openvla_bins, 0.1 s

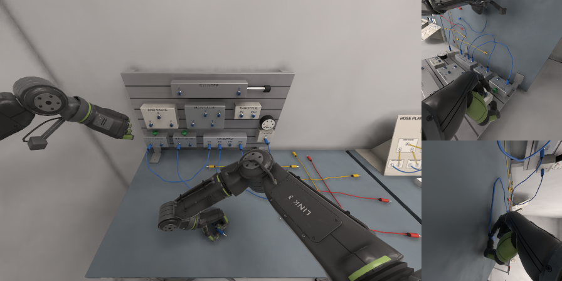R 43 341 517, 54 83 11, 64 -50 59, 7, tips 18 31 106, 18 62 108, 6 44 74, -10 40 66, -21 39 59. L -326 -35 507, -29 0 96, -86 -43 -27, 13, tips 18 -27 107, 17 -67 108, 6 -44 75, -10 -40 66, -21 -39 60. Base. Head 0 40. Camera 1446, 0 -76 -65

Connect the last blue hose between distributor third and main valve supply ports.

128 128 128 128 128 128 9 128 128 128 128 127 128 128 128 128 128 128 128 128 128 128 128 128 128 128 128 128 36 128 128 128 128 128 128 128 128 128 128 128 128 128 128 128 128 128 128 128 128
